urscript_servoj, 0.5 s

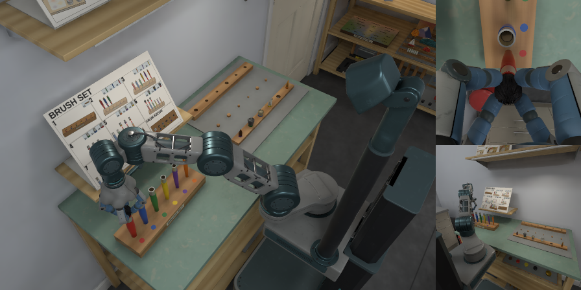R joints -61 23 41 49 -30 90 -69, 489 472 208, 1 1 -100, -74 67 0, 28, tips 0 -23 155, 24 0 155, 0 24 156, -23 0 156. Torso joints 593. Base. Camera -86 751 1184, 39 -52 -76, -80 -60 0
servoj([-1.0665, 0.3946, 0.7099, 0.8526, -0.5258, 1.5660, -1.2035])
rq_move(211)
set_thumb([0.000, -0.023, 0.155])
set_index([0.024, 0.000, 0.155])
set_middle([0.000, 0.024, 0.156])
set_ring([-0.023, 0.000, 0.156])
set_torso([0.593])
set_base([0.000, 0.000, 0.0000])

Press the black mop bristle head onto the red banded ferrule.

servoj([-0.9377, 0.1993, 0.6705, 0.8971, -0.3649, 1.5717, -1.2971])
rq_move(234)
set_thumb([0.000, -0.004, 0.145])
set_index([-0.007, 0.000, 0.137])
set_middle([0.000, -0.009, 0.135])
set_ring([0.008, 0.000, 0.137])
set_base([0.000, 0.000, -0.0001])
